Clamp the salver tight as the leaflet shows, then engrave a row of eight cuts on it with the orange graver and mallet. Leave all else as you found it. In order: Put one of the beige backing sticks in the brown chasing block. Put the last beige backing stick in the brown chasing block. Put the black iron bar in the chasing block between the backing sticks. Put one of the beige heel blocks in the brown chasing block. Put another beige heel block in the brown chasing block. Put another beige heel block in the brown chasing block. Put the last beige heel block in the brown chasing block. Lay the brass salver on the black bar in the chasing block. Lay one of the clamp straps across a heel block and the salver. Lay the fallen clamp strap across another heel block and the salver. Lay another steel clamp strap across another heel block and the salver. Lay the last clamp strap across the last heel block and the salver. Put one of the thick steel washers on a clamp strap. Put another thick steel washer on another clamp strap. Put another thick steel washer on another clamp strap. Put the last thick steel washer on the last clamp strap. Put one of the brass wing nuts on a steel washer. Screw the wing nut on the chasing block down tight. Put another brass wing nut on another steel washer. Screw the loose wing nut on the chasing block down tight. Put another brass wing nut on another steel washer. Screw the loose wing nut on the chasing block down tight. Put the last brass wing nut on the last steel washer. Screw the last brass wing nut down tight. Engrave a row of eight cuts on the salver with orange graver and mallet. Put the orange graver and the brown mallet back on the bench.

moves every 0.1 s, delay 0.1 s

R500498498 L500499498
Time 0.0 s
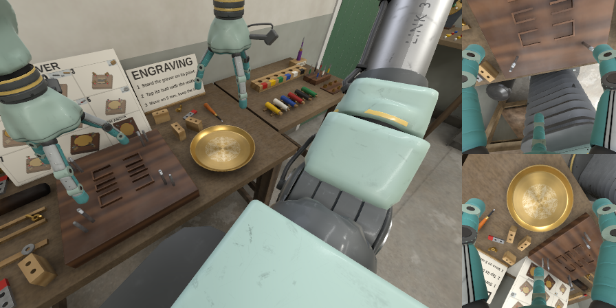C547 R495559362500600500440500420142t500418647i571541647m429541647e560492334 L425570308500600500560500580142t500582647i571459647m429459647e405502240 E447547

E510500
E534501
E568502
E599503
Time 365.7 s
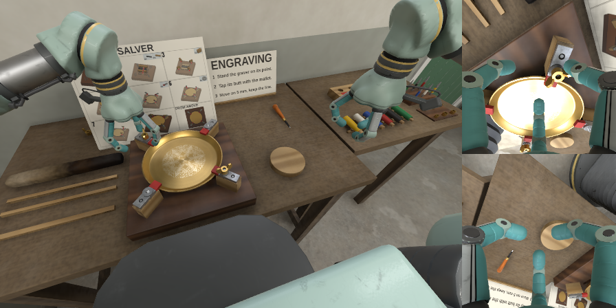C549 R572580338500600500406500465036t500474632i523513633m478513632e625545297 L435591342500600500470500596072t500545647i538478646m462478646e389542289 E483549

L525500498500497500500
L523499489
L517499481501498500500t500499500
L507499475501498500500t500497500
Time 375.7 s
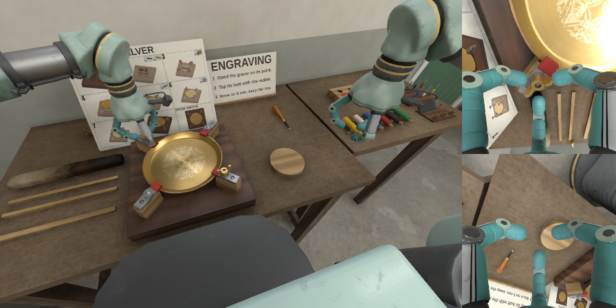C549 R572580337499600500406499465036t500474632i523513633m478513632e625545297 L434594348500600500570500428036t500527633i522487632m478487632e394531290 E483549

L477474485500459500500
L457475474500454500500
L440480464500449500500
L431488459500447500500
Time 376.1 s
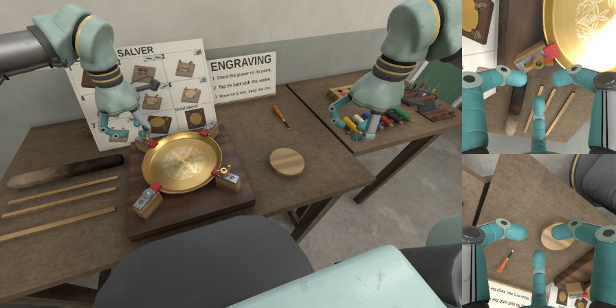C549 R572581337499600500406499465036t500474632i523513633m478513632e624545296 L426586343500600500595500468036t500526633i522487632m478487632e384527281 E483549

L428494456500446500500
L427497456500446500500e454512447
L427499456500445500500
L427499456500445500500
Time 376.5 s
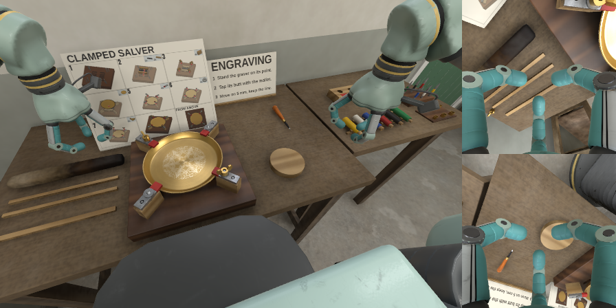C549 R572580338499600500406499465036t500474632i523513633m478513632e625545297 L403584329500600500596500529036t500526633i522487632m478487632e368530264 E483549

L426499455499445500500
L427499455499446500500
L427500455499446500500
L427501456500446501500
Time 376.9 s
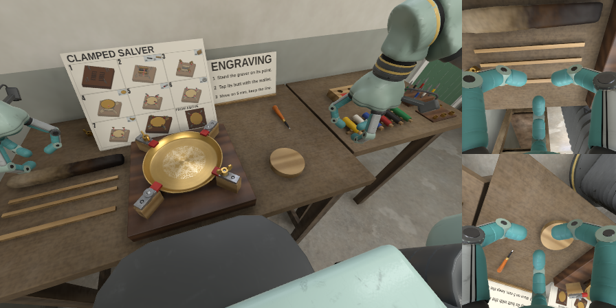C549 R573580338499600500406499465036t500474632i523513633m478513632e625545297 L378584315501600500560500580036t500526633i522487632m478487632e359534245 E483549

L429508458500444501500
L432519459500443501500
L441535464499444500500
L451546469499449500500
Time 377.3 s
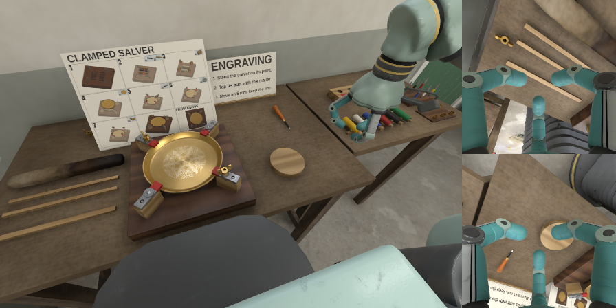C549 R572580338499600500406499465036t500474632i523513633m478513632e625545297 L355588301500600500500500600036t500526633i522487632m478487632e354540230 E483549

L466547479500462500500
L480539487500476501500
L491524494500488501500
L497511497
